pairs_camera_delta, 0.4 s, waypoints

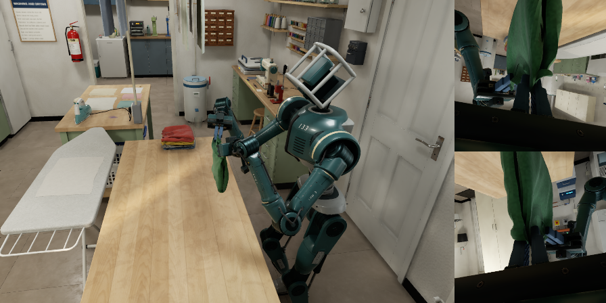R -42 -53 1343, -11 82 -57, 99 11 -3, 6. L -22 -5 1246, -45 6 89, -88 14 -45, 5. Base. Camera 1790, 2 -89 -46

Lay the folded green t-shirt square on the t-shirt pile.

R: position x=+0 y=+0 z=+1 rotation rx=+0.0 ry=+0.1 rz=-0.1 grip=-6 | L: position x=+0 y=+0 z=+0 rotation rx=+0.0 ry=+0.0 rz=-0.2 grip=-5 | base forward=+3 left=-65 turn_left=+0.1
